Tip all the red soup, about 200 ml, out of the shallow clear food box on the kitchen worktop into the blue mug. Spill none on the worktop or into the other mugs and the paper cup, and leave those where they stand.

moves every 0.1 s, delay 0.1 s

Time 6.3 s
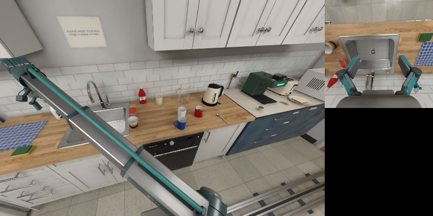C538 R345592372499600500403499476096e365545359

hold
R502502502
R504505505
R510512512
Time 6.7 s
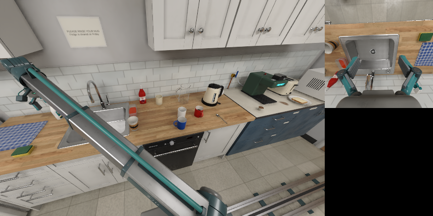C538 R345592372499600500403499476096e365545359

R516520520
R523528529
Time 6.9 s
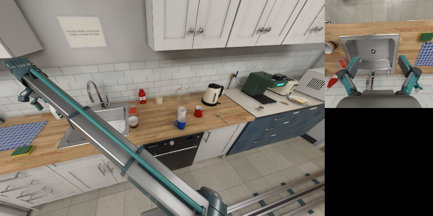C538 R346593373499600500403499476096e366546360

R529536537
R533540541500501500500
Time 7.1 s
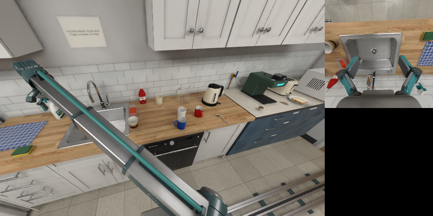C538 R349597377499600500403499476096e369550364

R536541544
R536540544
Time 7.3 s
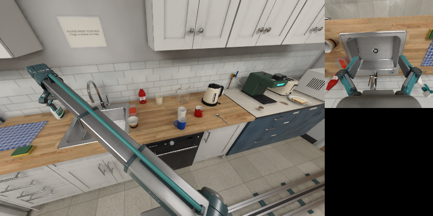C538 R354604383499600499403499476096e373556369

R537540545
R537539546
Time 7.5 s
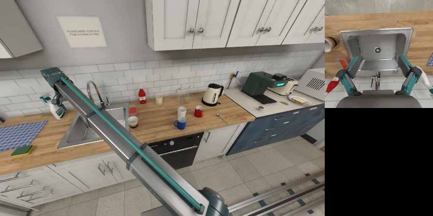C538 R360610390499600499403499477096e379561375

R537538547500501500500
R538537548
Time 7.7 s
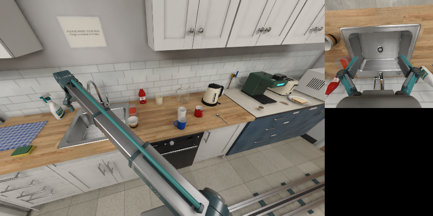C538 R366616397499600499403499477096e384567382

R539536549
R540534549
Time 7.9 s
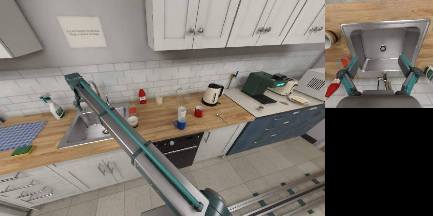C538 R372622405499600499403499477096e390572388

R541532550501501500500
R542529551
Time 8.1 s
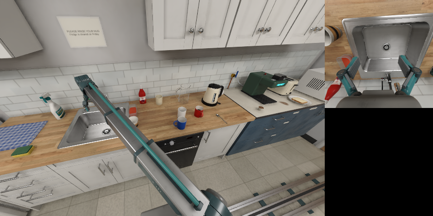C538 R378628413499600499403499478096e395578395

R543525552
R543519553
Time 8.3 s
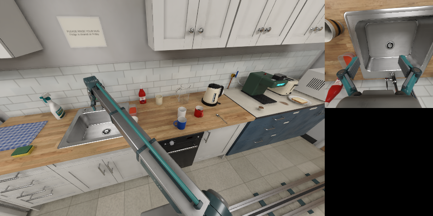C538 R385633421499600499402499478096e401582402

R543514554500501500500
R544508555
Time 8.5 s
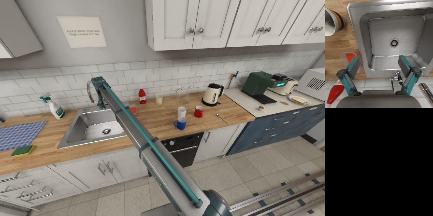C538 R392636429499600500402499478096e407585410

R544502556
R544500556
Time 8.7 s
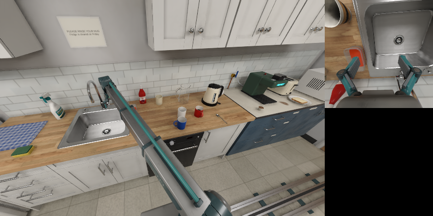C538 R398638438499600499402498479096e413587418

R544501555
R543508553501501499500
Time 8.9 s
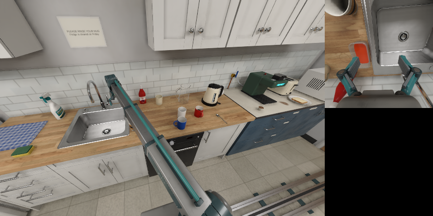C538 R405638447499600499402498479096e419587426

R540515549
R534523542
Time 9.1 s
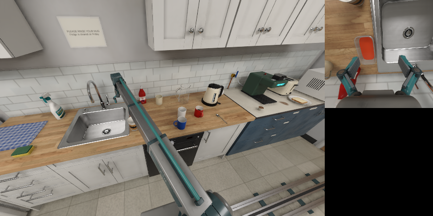C538 R412639456499600499402499479096e425587434

R526530533500501500500
R519533524
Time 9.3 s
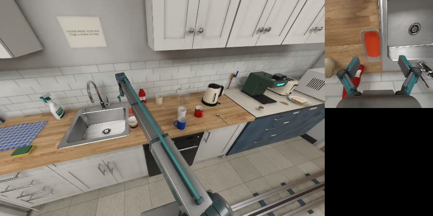C538 R418642463499600500402499480096e430590441

R512534515
R507531509
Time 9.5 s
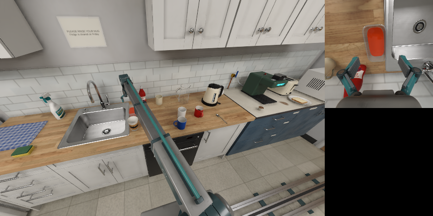C538 R421646467499600500402499480096e433594445

R503527504
R501520501
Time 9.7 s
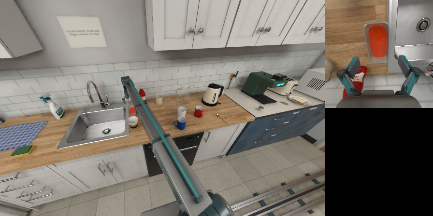C538 R423652469499600499402499481096e435599447

R500514500
R500508499
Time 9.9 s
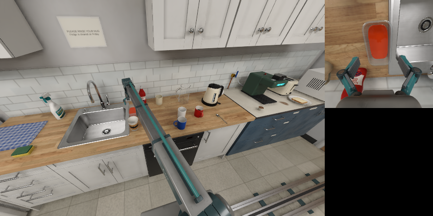C538 R424655470499600499402499481096e435603447

hold
hold
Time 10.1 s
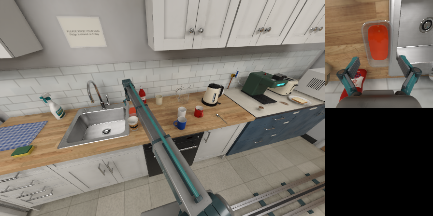C538 R424658470499600500402499481096e435604447

hold
R500501500
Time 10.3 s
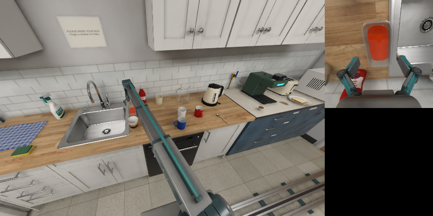C538 R424658470499600500402499481096e435604447

R500505498500498500500
R500510496500497500500
R499516495500496500500
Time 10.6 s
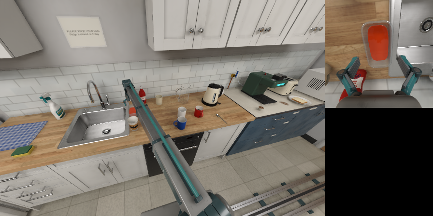C538 R424659470499600500402499480096e435605447

R499521496
R500524498500498500500
